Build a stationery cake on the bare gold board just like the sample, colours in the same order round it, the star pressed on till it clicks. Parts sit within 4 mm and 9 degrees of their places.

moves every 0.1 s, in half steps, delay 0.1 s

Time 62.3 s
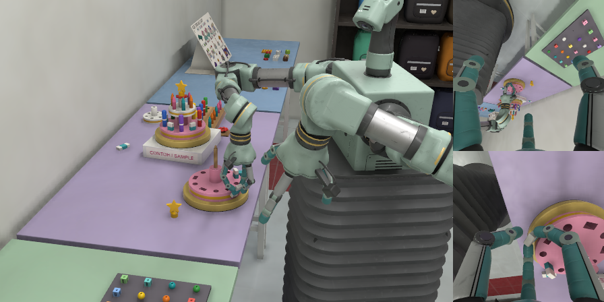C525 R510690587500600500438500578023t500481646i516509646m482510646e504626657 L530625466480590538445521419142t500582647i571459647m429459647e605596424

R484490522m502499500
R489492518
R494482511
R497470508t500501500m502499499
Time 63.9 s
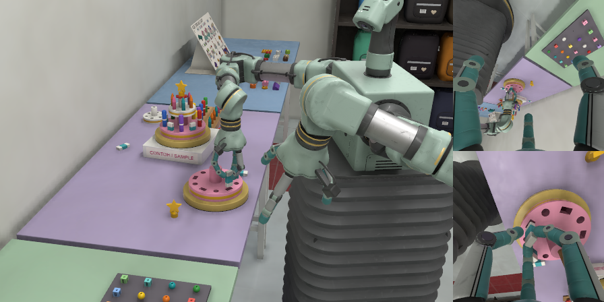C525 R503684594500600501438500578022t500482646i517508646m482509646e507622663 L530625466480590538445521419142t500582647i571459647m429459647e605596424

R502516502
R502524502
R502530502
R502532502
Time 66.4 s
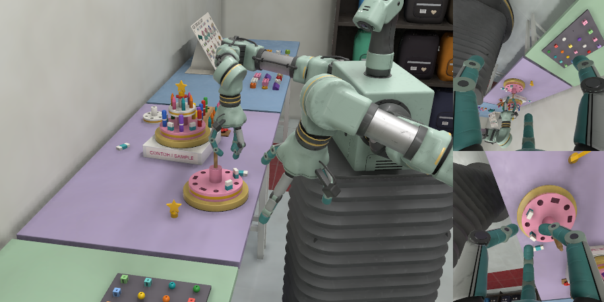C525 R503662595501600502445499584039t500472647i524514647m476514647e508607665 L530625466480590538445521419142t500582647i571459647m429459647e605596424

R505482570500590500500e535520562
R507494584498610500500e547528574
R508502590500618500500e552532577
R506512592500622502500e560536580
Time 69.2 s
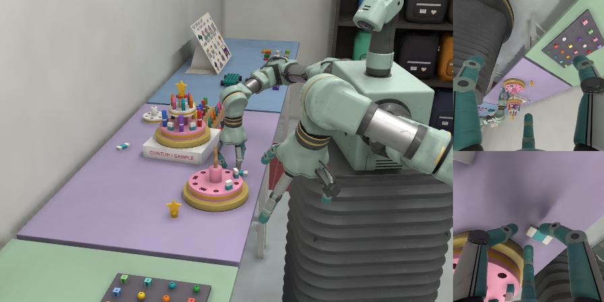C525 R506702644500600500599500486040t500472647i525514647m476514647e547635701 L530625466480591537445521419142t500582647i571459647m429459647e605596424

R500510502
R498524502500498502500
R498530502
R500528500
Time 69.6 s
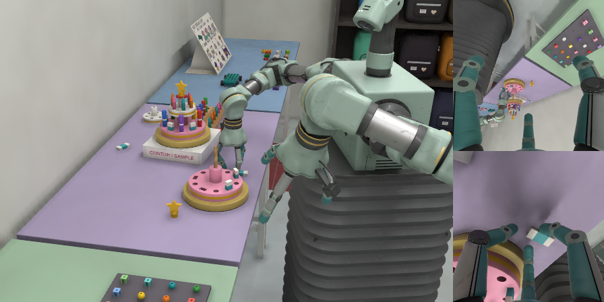C525 R506705644500600500599500487040t500472647i525514647m476514647e547637700 L530625466480591537445521419142t500582647i571459647m429459647e605596424

hold
hold
hold
Rt500505500i496497500m504498500
Rt500506500i495497500m504497500
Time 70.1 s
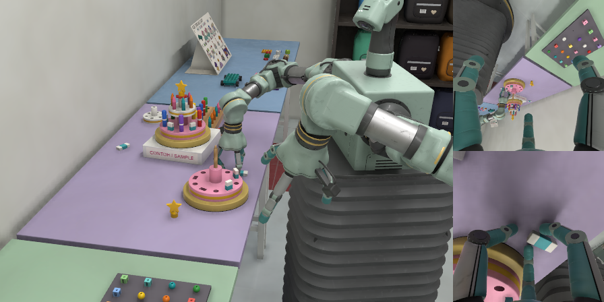C525 R505707644500600500599500487040t500472647i524514647m476514647e547637700 L530625466480591537445521419142t500582647i571459647m429459647e605596424

Rt500506500i495497500m504497500
Rt500506500i495497500m504497500
Ri495497500m505498500
Rt500503499i496498499m504498499
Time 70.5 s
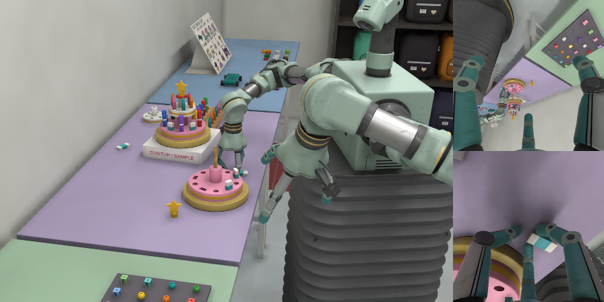C525 R506707644500600500599500487024t500481647i518510647m482510647e547637700 L530625466480591537445521419142t500582647i571459647m429459647e605596424

Ri497498498
Ri497499499m503499500
Rt500500501
Rm504499500
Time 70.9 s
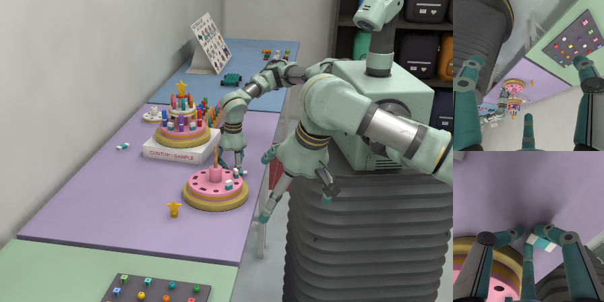C525 R505707644500600500599500487022t500483646i518509647m482509647e547637700 L530625466480591537445521419142t500582647i571459647m429459647e605596424

Ri496500499
Rm504500499
Rm504500498
Ri495499499
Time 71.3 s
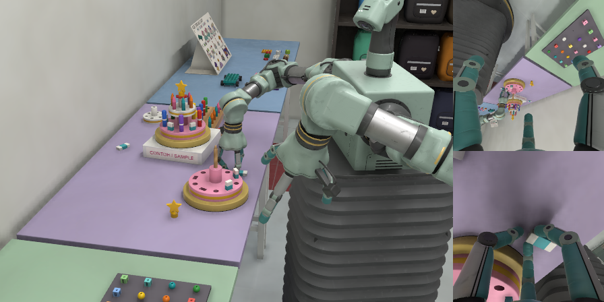C525 R506707644500600500599500487022t500482647i518509647m483509648e547637700 L530625466480591537445521419142t500582647i571459647m429459647e605596424

R502500502m505500498
R502500502i494499498
Rm505499498
hold
Ri494499498m506499498
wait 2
R500494502i493499498m507499498
R497484506500504500500
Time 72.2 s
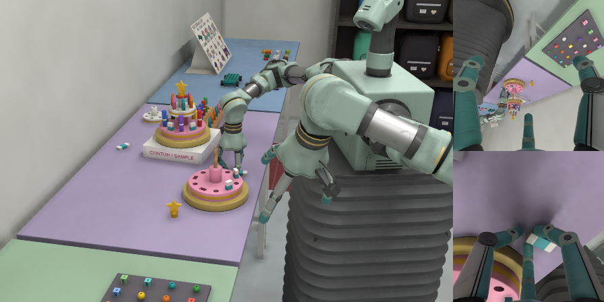C525 R506707644500600500599500487022t500482647i517509647m483509647e547637700 L530625466480590537445521419142t500582647i571459647m429459647e605596424

R483468518500520500500
R465454529500540500500m508499497
R439452537500568500500i492499497
R422458534498590500500
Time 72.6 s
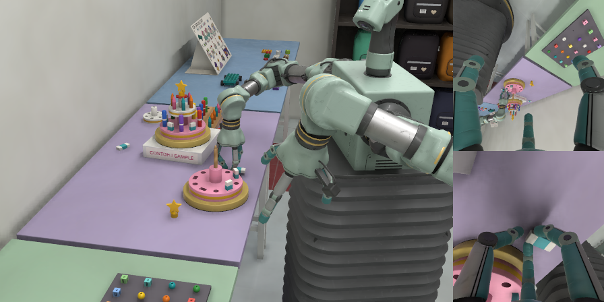C525 R500701648500600500595500468021t500482647i517509647m483509647e547635701 L530625466480591537445521419142t500582647i571459647m429459647e605596424

R411472514500604500500
R410484492500608500500m509500497
R420494467500600500500i491499497
R432500455500586502500
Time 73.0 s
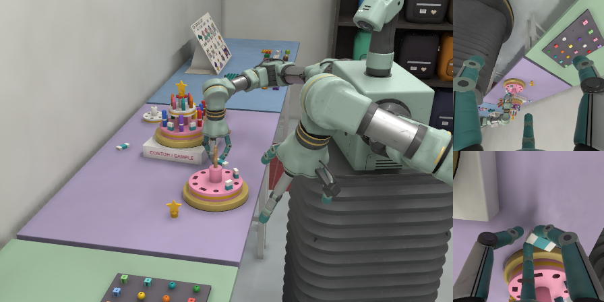C525 R487698649501600500565499424021t500482647i517509647m483509647e538638695 L530625466480591537445521419142t500582647i571459647m429459647e605596424

R456504461500558502500
R476508474502534502500i491499496
R492506489m509499497
Ri490499496
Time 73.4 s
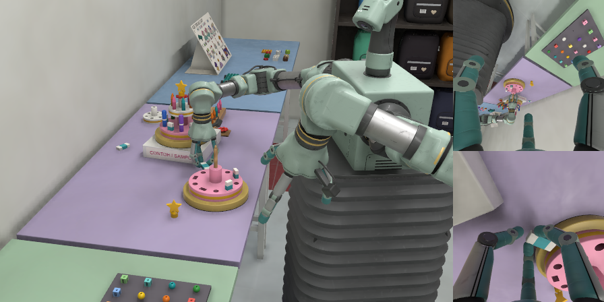C525 R479699643500600500537500407021t500482647i517509647m483509647e532642690 L530625466480590537445521419142t500582647i571459647m429459647e605596424

R500500500m510499496
hold
hold
hold
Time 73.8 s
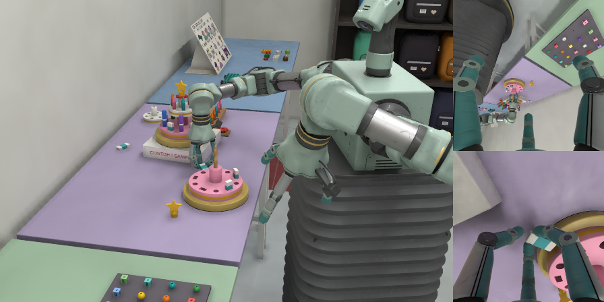C525 R479699643500600500536500407021t500482647i517509647m483509647e532642689 L530625466480590537445521419142t500582647i571459647m429459647e605596424

R507496495498502500500i489499496
R510496489m511499496
R510496487
R508494491
R505486495m511498496
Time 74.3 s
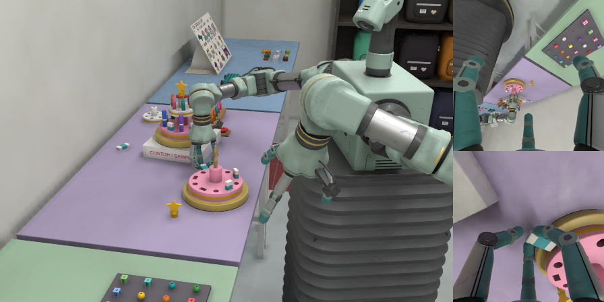C525 R480699641500600500535500406021t500482647i517509647m483509647e532642689 L530625466480591537445521419142t500582647i571459647m429459647e605596424

R505474495
R505466493i488500496
R506464489m512499496
R507466483i488500495
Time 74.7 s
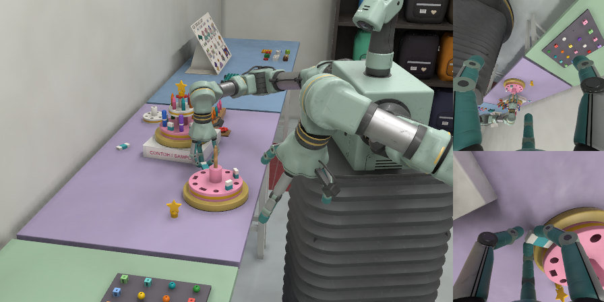C525 R481695640500600500535500406020t500482647i516509647m484508647e531640689 L530625466480591537445521419142t500582647i571459647m429459647e605596424

R509470479
R510472475
R512476474
R513480472i490500497m510500496
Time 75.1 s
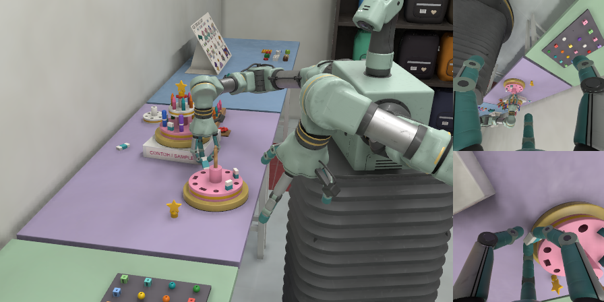C525 R482690636500600500535500406019t500482647i515509646m485508647e529639688 L530625466480591537445521419142t500582647i571459647m429459647e605596424

R515486470i491500497
R512490474
R509492479
R506486489m509501496
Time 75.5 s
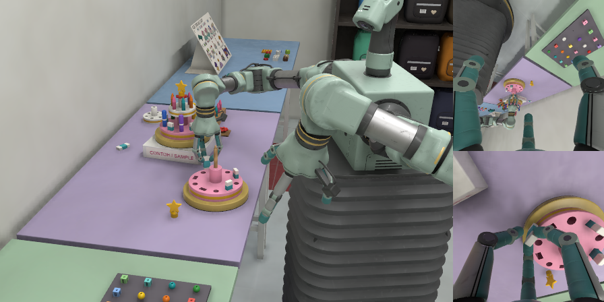C525 R484689631500600500535500406019t500482647i515509646m485508646e527638686 L530625466480591537445521419142t500582647i571459647m429459647e605596424

R505478495
R504468499500502500500
R509468497500508500500
R524476492500526500500
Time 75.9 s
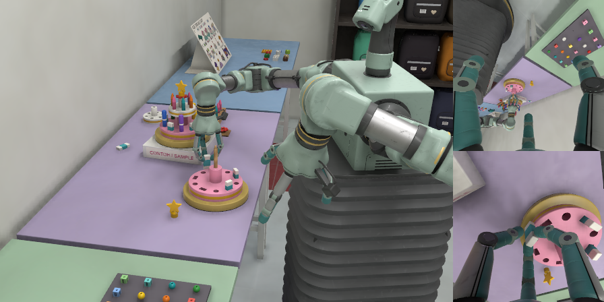C525 R484685630500600500534500406021t500482647i516510647m483509647e526636686 L530625466480591537445521419142t500582647i571459647m429459647e605596424

R537488484498542500500i489498496
R541496482498548500500m512500496
R537498484498544500500
R524498492500528500500
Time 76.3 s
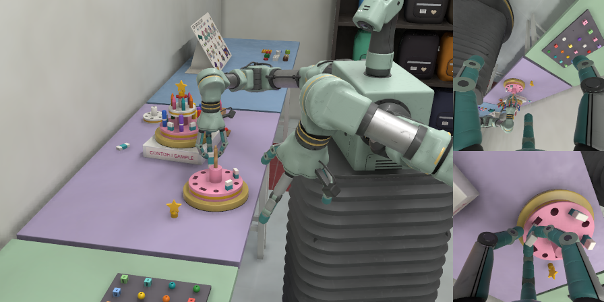C525 R490683628500600499510499401022t500482647i516510647m483510647e527639686 L530625466480590537445521419142t500582647i571459647m429459647e605596424

R513498496m512499496
hold
Ri488497496
Ri488497495m513498495
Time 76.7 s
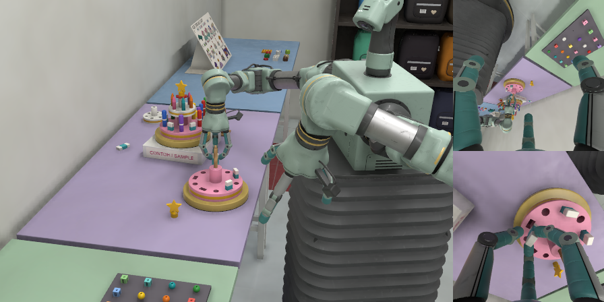C525 R491683627500600500504500400022t500482647i517510647m483510647e527639686 L530625466480590537445521419142t500582647i571459647m429459647e605596424

hold
hold
hold
R500496498514500498500m513498495e476476486
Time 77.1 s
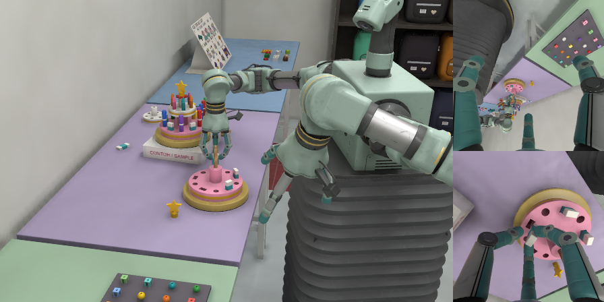C525 R491683627500600500504500400021t500482647i517509647m484510647e527639686 L530625466480591537445521419142t500582647i571459647m429459647e605596424

R501494496527500498500
R501494496531500499500i487497495m514497495e453452466
R500494498526502500500
hold
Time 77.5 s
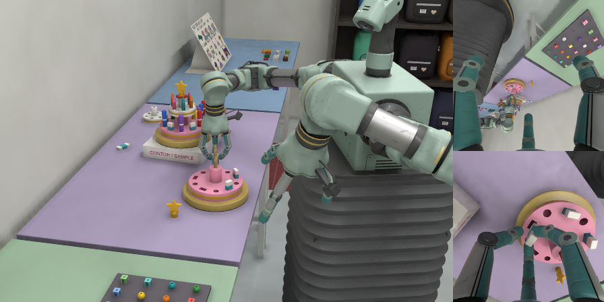C525 R491683627501599514504514401021t500482647i517509647m484509647e521633682 L530625466480591537445521419142t500582647i571459647m429459647e605596424

Ri486498494
hold
hold
hold
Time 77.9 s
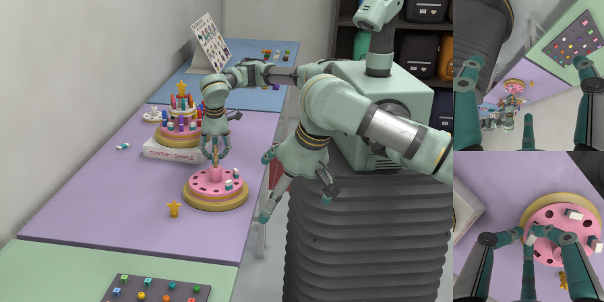C525 R491683627501599517504517402021t500482647i517509647m484509647e520632681 L530625466480591537445521419142t500582647i571459647m429459647e605596424

Rm514498494
R502500500i485498494
R502504500500502502500e498498498
R502508500e500494502
R502512500500502502500i485499493e500494502
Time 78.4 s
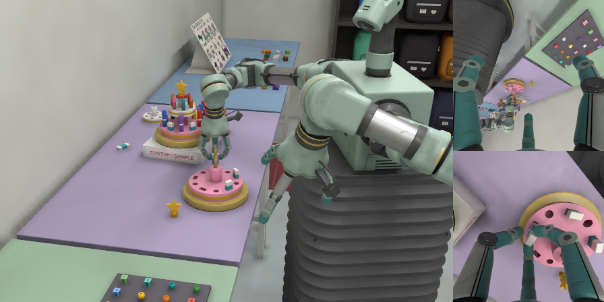C525 R491684627500599517503517402021t500482647i517509647m484509647e520631681 L530625466480590537445521419142t500582647i571459647m429459647e605596424

R502518500500502502500
R502526500m514497493
R502532502i484499493
R502534502
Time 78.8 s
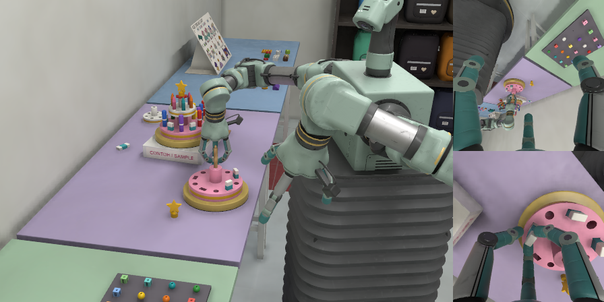C525 R491688626500599517502517401020t500482647i516509646m484509647e520633681 L530625466480590538445521419142t500582647i571459647m429459647e605596424

R502526502i484499494
Rm515498494
hold
hold
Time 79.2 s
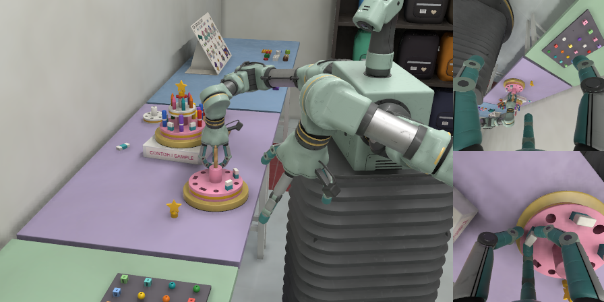C525 R491691627500599517502517401021t500482647i516509647m484509647e521635681 L530625466480591537445521419142t500582647i571459647m429459647e605596424

hold
Rt500492500i491503495m508503495
Ri492503495m507503495
Ri493503495m506504495
Ri494503496m506502496
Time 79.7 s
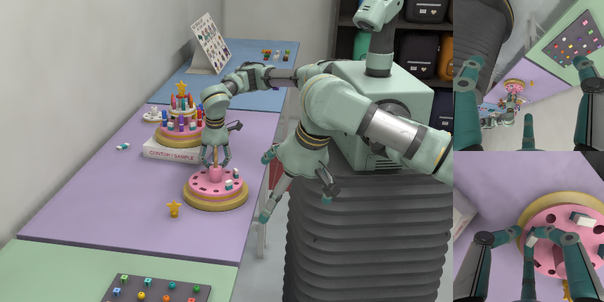C525 R491691627500599517502517402028t500475647i516512645m483512645e521635681 L530625466480591537445521419142t500582647i571459647m429459647e605596424

Ri495502497m505502497
Ri496502498m504501498
Ri497502499m504501499
Ri498502500m503501500
Ri499502500m502501500
Ri499502501m501500501
Ri500501501
Ri500501501m500500501
Ri501501501m499500501
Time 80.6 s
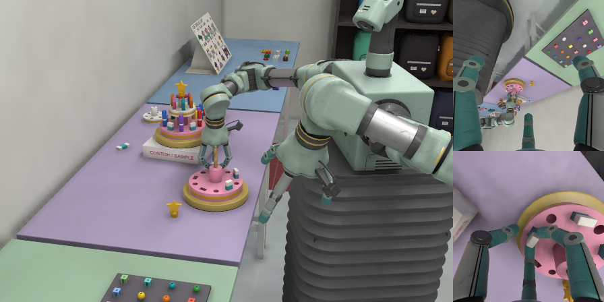C525 R491691627500599517502517401031t500474647i518514646m482513646e521635681 L530625466480590537445521419142t500582647i571459647m429459647e605596424

Ri502500501
Rt500498500i504500501m496501501
Ri505500500m495501500
hold
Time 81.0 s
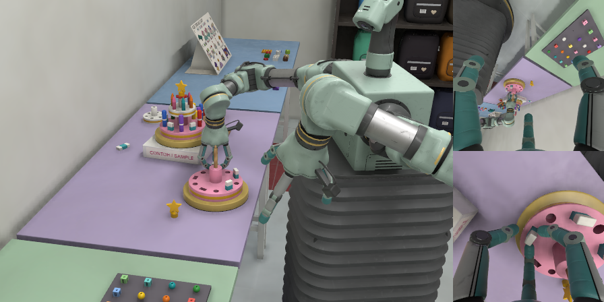C525 R491691627500599517502517401036t500473647i522514646m478514647e521635681 L530625466480590537445521419142t500582647i571459647m429459647e605596424

Ri502500500m498500500
hold
hold
R502482502
R502458502
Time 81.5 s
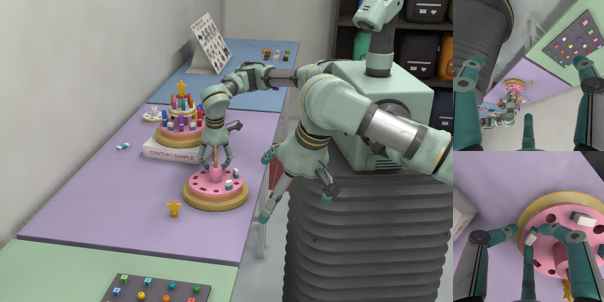C525 R491690627500599517502517401039t500473647i524514646m476514646e521635681 L530625466480590537445521419142t500582647i571459647m429459647e605596424

R502420500e491444505
R502388500e489416504
R502364500
R502360502
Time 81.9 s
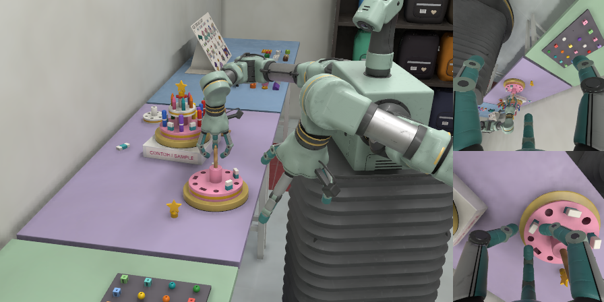C525 R491672627499599517502517401039t500473647i524514646m476514646e519623681 L530625466480591537445521419142t500582647i571459647m429459647e605596424

R504384503
R502416502
R502454500
R502478500
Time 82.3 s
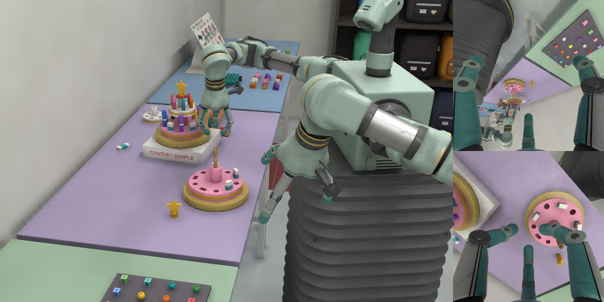C525 R491658626499599517502517401039t500473647i524514646m476514646e519612681 L530625466480590537445521419142t500582647i571459647m429459647e605596424

hold
hold
hold
R502498502 B499499502
B496494509
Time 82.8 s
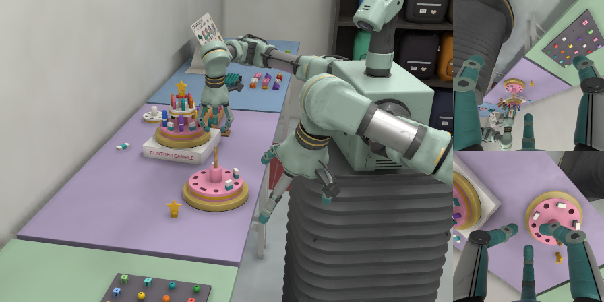C525 R491658626500599517502517402039t500473647i524514646m476514646e518611680 L530625466480590537445521419142t500582647i571459647m429459647e605596424

B492487519
B488479529
B484471539
B480464548
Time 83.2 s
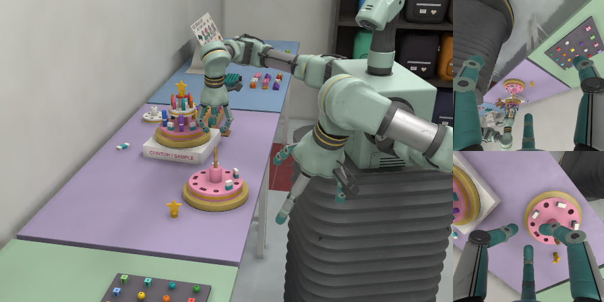C525 R491658626498598517511517402039t500473647i524514646m476514646e514611682 L544625469476590536453522414142t500582647i571459647m429459647e620596433

B476458557
B474453564
B472448571
B470444576
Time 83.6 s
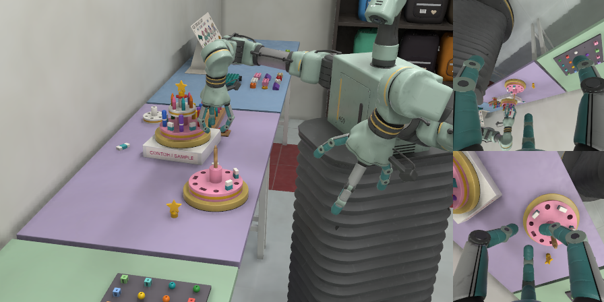C525 R490658625495599517527517405039t500473647i524514646m476514646e503611685 L568625479471590531467521408142t500582647i571459647m429459647e651596458

B468441581
B467438584
B467436585
B467436586
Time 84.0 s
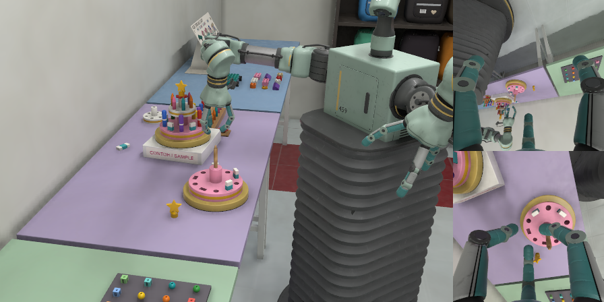C525 R490658624491599515548517414039t500473647i524514646m476514646e488612685 L600625501464590524490521403142t500582647i571459647m429459647e686596499

B467437585
B468439583
B469441580
B471445575
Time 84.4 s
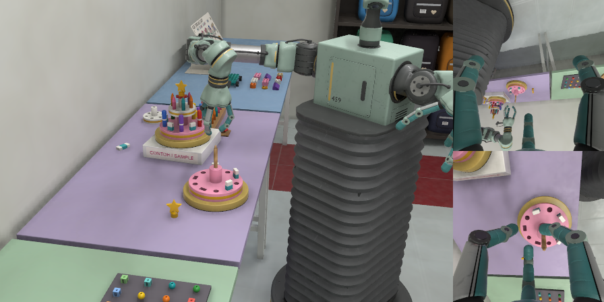C525 R489658623488599512567517428039t500473647i524514646m476514646e474611681 L626625529460590514513521403142t500582647i571459647m429459647e709596547

B472449569
B475454562
B478460555
B481467547
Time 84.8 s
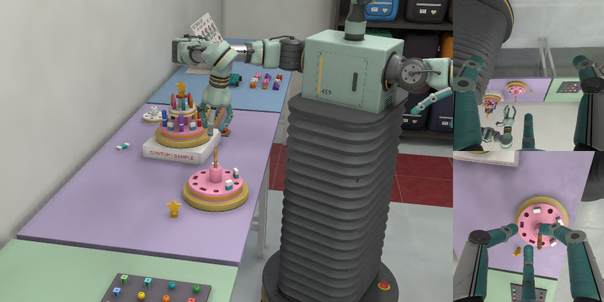C525 R489658622486599510580517443039t500473647i524514646m476514646e463611676 L641625557458591506532521408142t500582647i571459647m429459647e719596587

B484473537
B488480527
B493488516
B497496507
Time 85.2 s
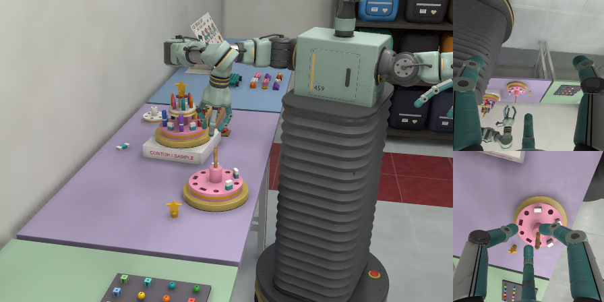C525 R489658621486599509584517448039t500473647i524514646m476514646e459611673 L645625567458591503539521410142t500582647i571459647m429459647e721596606

hold
hold
hold
hold
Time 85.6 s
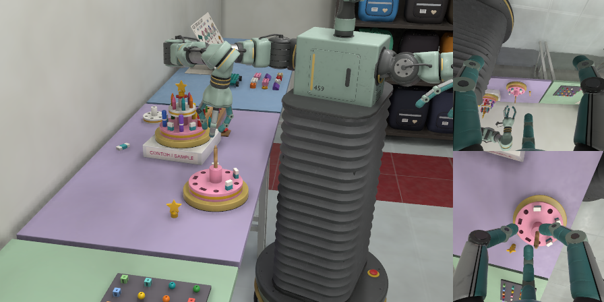C525 R490658620485598509584517448039t500473647i524514646m476514646e459611673 L646626566457590503539522410142t500582647i571459647m429459647e722596607

hold
hold
hold
hold
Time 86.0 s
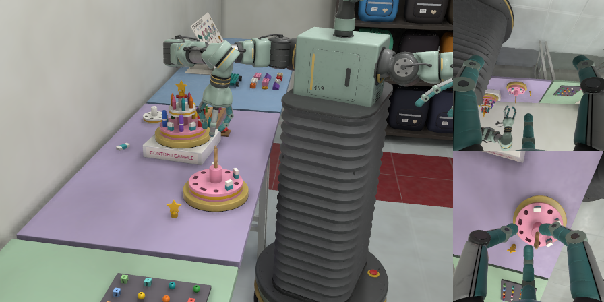C525 R490658621485599509584517448039t500473647i524514646m476514646e459611673 L646625567458591503539521410142t500582647i571459647m429459647e722596607

R482498511500508500500m499500500
R459498526498520498500e489490545
R419498552496538497500
R385496573495556495500
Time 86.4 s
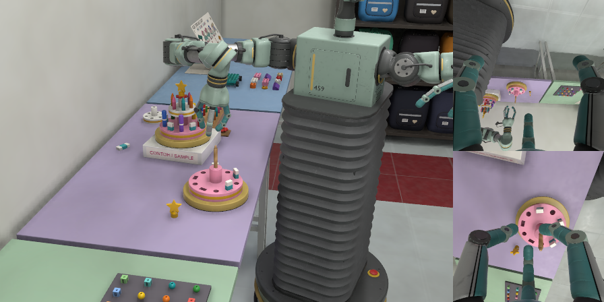C525 R482658625488599510576516437039t500473647i524514646m476514647e457610679 L646625566457590503539521410142t500582647i571459647m429459647e722596607

R362498593495568495500
R352498604495576495500
R352498612494578497500
R355498619494578497500
